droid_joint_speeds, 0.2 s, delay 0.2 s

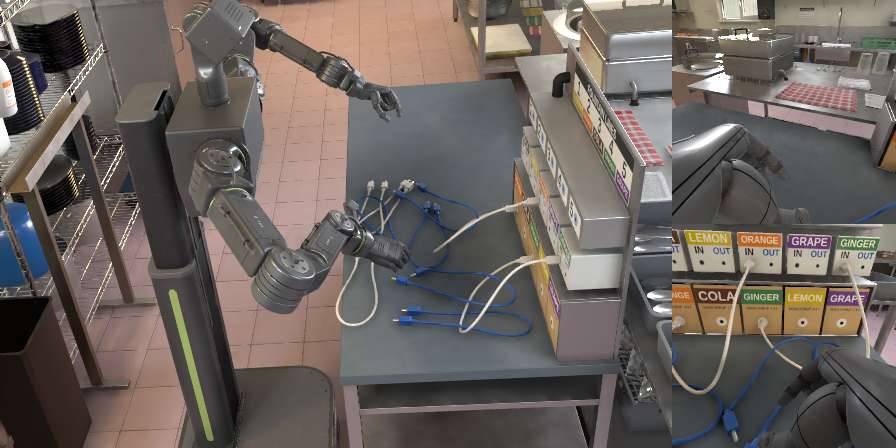R joints 68 63 -103 137 6 -59 135, 430 -127 110, 22 57 -79, 93 -37 -1, 16, tips 13 19 105, 13 60 105, 6 37 62, -8 34 55, -18 33 50. L joints 36 107 -53 135 37 -33 122, 446 355 228, 42 -50 -76, -77 -64 0, 17, tips 13 -19 104, 13 -60 105, 5 -37 62, -8 -34 56, -18 -33 50. Torso joints 723. Base. Camera 410 -1585 1178, -6 83 -55, 100 2 -9

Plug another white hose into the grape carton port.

[-0.25, -0.45, -0.09, -0.10, -0.33, -0.15, 0.04, 0.80, 0.000, 0.000, 0.000, 0.000, 0.000, 0.000, 0.000, 0.000, 0.000, 0.000, 0.000, 0.000, 0.000, 0.000, 0.000, 0.00, 0.01, 0.01, 0.00, 0.02, 0.00, -0.01, 0.79, 0.000, 0.000, 0.000, 0.000, 0.000, 0.000, 0.000, 0.000, 0.000, 0.000, 0.000, 0.000, 0.000, 0.000, 0.000, -0.004, 0.000, 0.000, 0.00]
